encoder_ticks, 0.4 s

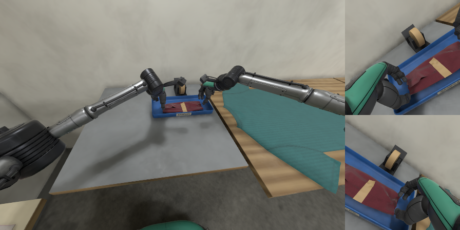R joints 99 55 -94 89 67 -48 44, 660 -247 61, 5 11 -99, 100 3 6, 28, tips 15 26 124, 24 69 125, 7 69 125, -10 40 66, -21 39 59. L joints 81 16 -70 81 37 -75 62, 640 -30 60, 4 -11 -99, -100 2 -4, 28, tips 15 -25 125, 24 -69 125, 6 -69 125, -10 -40 66, -22 -39 60. Torso joints 182. Base. Camera 177 -11 430, 71 -11 -69, -12 -99 3
3173,2678,982,3063,2810,1503,2546,28,15,26,124,24,69,125,7,69,125,-10,40,66,-21,39,59,2972,2230,1250,2974,2470,1195,2756,28,15,-25,125,24,-69,125,6,-69,125,-10,-40,66,-22,-39,60,182,0,0,2048

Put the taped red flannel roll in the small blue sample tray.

3206,2693,969,3086,2833,1483,2543,28,15,25,124,24,69,125,7,69,125,-10,40,66,-21,40,59,2984,2233,1262,2986,2480,1173,2751,29,15,-26,125,24,-69,125,6,-69,125,-10,-40,66,-21,-39,60,183,0,0,2048
